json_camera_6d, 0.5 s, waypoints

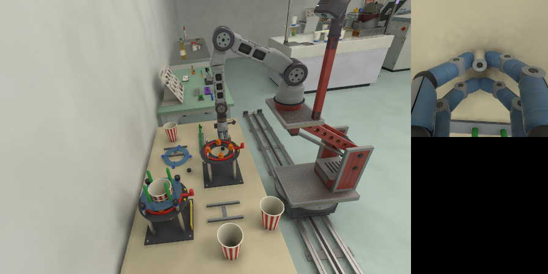R 120 19 1388, 10 82 56, 18 54 -82, 9, tips 18 -12 146, 18 13 146, -18 6 143, -18 -5 144. Base. Camera 830, -11 -82 -56
{"arm": {"position": [0.120, 0.019, 1.388], "rotation": [0.978, -0.184, 0.095, 0.182, 0.541, -0.821], "gripper": 0.009, "thumb": [0.018, -0.012, 0.146], "index": [0.018, 0.013, 0.146], "middle": [-0.018, 0.006, 0.143], "ring": [-0.018, -0.005, 0.144]}, "base": [0.000, 0.000, 0.000]}

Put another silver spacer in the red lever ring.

{"arm": {"position": [0.112, -0.041, 1.196], "rotation": [0.986, -0.156, 0.059, 0.136, 0.546, -0.827], "gripper": 0.000, "thumb": [0.018, 0.000, 0.140], "index": [0.018, -0.007, 0.137], "middle": [-0.018, -0.006, 0.138], "ring": [-0.018, 0.006, 0.138]}, "base": [0.000, 0.000, 0.000]}
